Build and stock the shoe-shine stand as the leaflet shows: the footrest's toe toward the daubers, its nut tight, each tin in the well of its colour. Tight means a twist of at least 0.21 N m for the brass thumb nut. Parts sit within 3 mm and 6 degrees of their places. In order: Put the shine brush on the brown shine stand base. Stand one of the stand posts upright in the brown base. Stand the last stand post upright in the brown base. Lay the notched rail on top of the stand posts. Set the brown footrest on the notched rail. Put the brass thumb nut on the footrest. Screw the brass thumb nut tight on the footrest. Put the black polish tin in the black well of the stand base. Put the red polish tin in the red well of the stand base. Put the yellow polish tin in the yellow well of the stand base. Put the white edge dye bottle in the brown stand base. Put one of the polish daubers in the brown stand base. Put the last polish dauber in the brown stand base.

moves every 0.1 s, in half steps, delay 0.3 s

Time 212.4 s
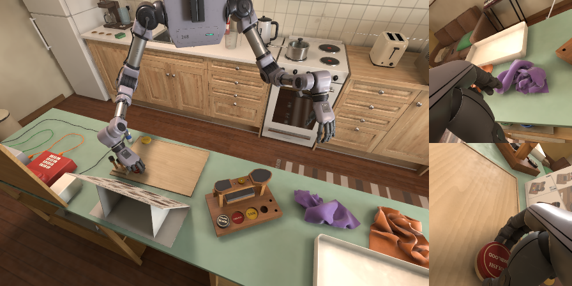C546 R395714414500600500584500446049t515514624i523577626m505577626r489540560l473538555e379642501 L608659421500600500478500598096t515512623i526395624m505394625r484394622l460398603e572637515

R469390512500468500500
R463378514500462500500t502520497r500501498l500501498
R462374515502458499500
R462374515502456499500
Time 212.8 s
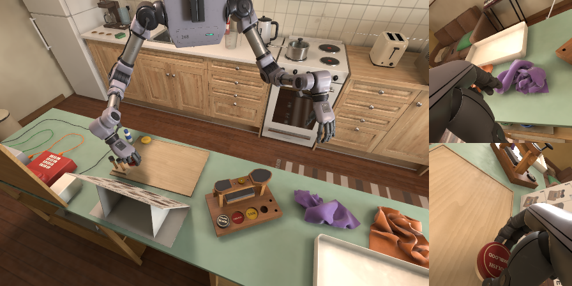C546 R392695415500600499591500459049t515514624i523577626m505577626r488541557l473539553e366633502 L608659421500600500478500598096t515512623i526395624m505394625r484394622l460398603e572637515

R460378517502456499500
R459382518502454499500
R459394518502454499500
R460406517502454499500
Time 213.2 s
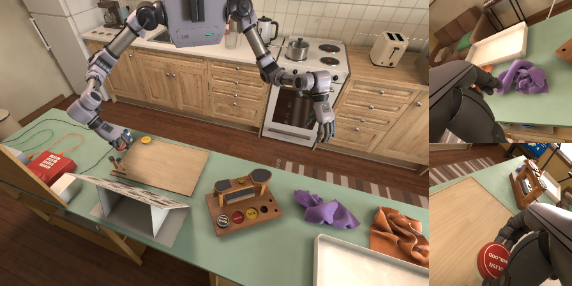C546 R384670419500600499599500488049t515514624i523577626m505577626r488542556l472540551e349613498 L608659421500600500478500598096t515512623i526395624m505394625r484394622l460398603e572637515

R462422515502458499500
R467436512502464499500
R479462508502478499500
R492486503
